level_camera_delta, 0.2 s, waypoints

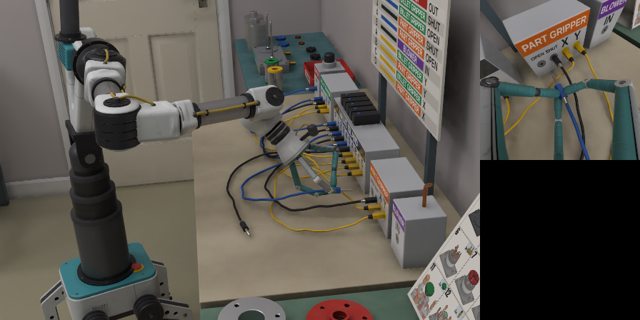R 192 827 1423, 66 71 -25, -69 43 -58, 9, tips 0 -7 163, 12 7 168, -11 3 168. Base. Camera 877, -3 45 89, 100 6 0

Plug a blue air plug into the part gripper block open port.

R519508502488496499491t500501499i492497496m507498496 B500500500
